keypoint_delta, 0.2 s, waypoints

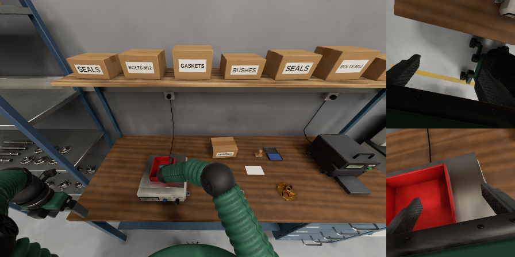R -130 738 489, 0 74 67, 100 1 0, 110. L -496 597 174, 0 100 0, 100 0 0, 110. Base. Head 0 40. Camera 892, 0 65 76, 100 0 0

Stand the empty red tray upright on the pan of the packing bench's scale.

R499420450502499502502498501 L500500499500500501500499501 B500499500 E496501
